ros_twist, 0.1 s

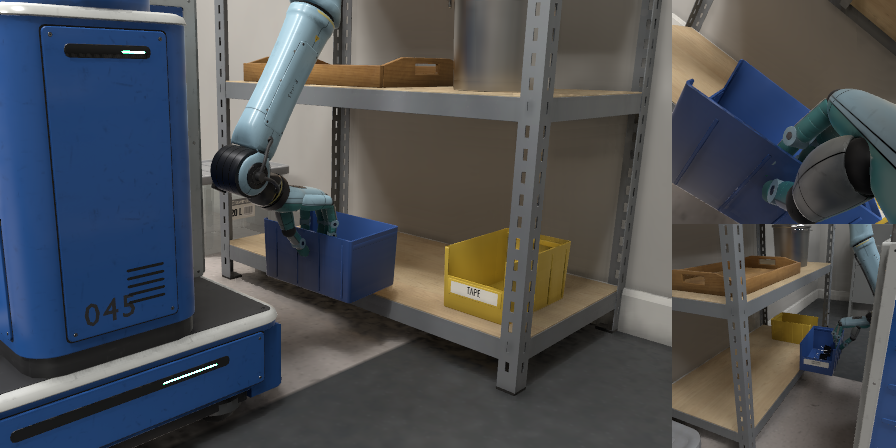R 218 449 228, -6 35 -93, -12 93 36, 0, tips 21 43 148, 33 58 149, 5 59 147, -15 58 145, -31 61 130. Camera 1119 -370 570, -69 68 -24, 70 71 2

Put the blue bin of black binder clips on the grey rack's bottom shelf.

twist: {linear: {x: -0.106, y: 0.208, z: -0.007}, angular: {x: 0.01, y: 0.01, z: -0.22}}
gripper: {position: 0.000}
thumb: {thumb_x: 0.000, thumb_y: 0.000, thumb_z: 0.000}
index: {index_x: 0.000, index_y: 0.000, index_z: 0.000}
middle: {middle_x: 0.000, middle_y: 0.000, middle_z: 0.000}
ring: {ring_x: 0.000, ring_y: 0.000, ring_z: 0.000}
little: {little_x: 0.002, little_y: -0.011, little_z: 0.004}
